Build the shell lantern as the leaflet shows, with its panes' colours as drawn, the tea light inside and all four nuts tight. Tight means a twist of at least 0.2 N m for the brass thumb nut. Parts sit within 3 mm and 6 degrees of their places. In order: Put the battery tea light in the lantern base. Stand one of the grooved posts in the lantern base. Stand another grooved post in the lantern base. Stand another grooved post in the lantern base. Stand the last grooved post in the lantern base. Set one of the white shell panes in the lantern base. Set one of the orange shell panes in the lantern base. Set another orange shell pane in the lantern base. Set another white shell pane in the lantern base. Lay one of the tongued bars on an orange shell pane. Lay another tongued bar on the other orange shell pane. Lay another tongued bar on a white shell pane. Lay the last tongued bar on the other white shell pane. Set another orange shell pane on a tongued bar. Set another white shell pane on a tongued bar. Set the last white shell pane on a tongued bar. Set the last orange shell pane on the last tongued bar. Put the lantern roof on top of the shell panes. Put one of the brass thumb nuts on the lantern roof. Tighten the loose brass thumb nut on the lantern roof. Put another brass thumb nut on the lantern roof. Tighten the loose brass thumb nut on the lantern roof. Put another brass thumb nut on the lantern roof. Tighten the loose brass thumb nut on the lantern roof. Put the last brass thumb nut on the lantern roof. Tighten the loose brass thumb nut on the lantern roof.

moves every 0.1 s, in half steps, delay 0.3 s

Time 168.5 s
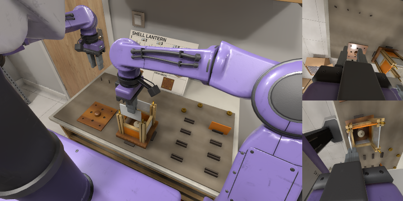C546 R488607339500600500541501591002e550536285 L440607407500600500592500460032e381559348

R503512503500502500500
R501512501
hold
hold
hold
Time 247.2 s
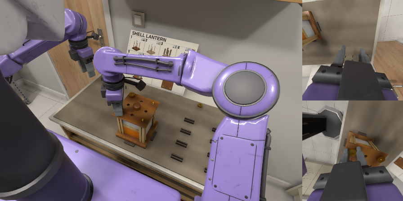C546 R474615345500600500503500600026e542545298 L433607395500600500423500564044e369582349

R500500500500622500500e452466464
R500500500500622500500
R500498500500622500500e465482476
R500498500500624500500e482492487
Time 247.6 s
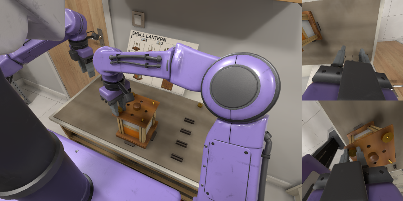C546 R474615345500600500573500569026e534537291 L433607395500600500423500564044e369582349

R501498499500616500500e500500497
R501498499500580500500
hold
hold
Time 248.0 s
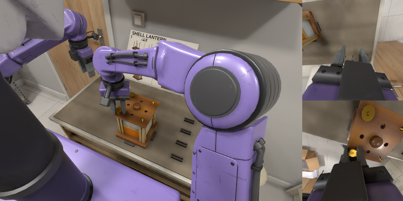C546 R474616345500600500600500497026e527533286 L433607395500600500423500564044e369582349

hold
hold
hold
hold
